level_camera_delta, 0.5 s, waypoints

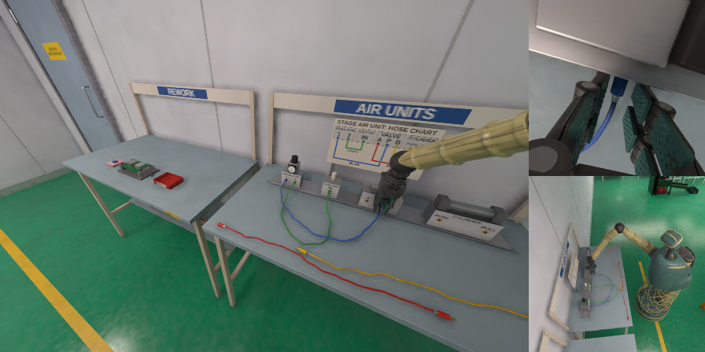R 517 536 586, 3 100 7, 89 1 -45, 27. Base. Camera 600, 0 54 84, 100 0 0

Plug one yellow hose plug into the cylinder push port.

R501477490501502499500 B500500500
